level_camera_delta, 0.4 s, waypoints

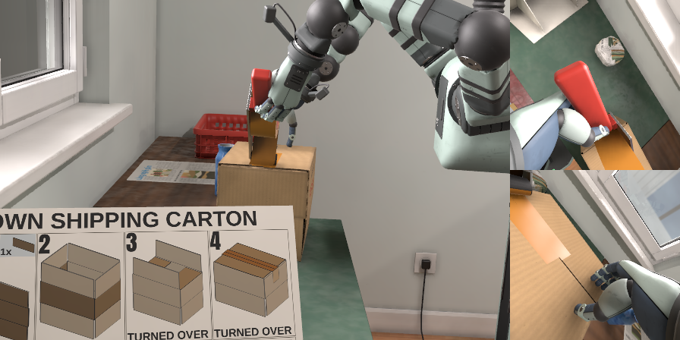R 62 308 1706, -1 100 -1, -100 -1 6, 47, tips 14 10 105, 18 70 105, 3 70 105, -10 71 102. L 21 174 1361, -42 44 79, 16 -83 54, 16, tips 11 -25 104, 17 -53 105, 3 -53 105, -12 -52 103. Base. Camera 1274, 1 22 98, 100 -4 0

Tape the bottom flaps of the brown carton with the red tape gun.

R501504501500500500501t499499500i500500500m500500500r500500500 L494545462537499487484t503461478i500525488m500511495r501508497 B500500500
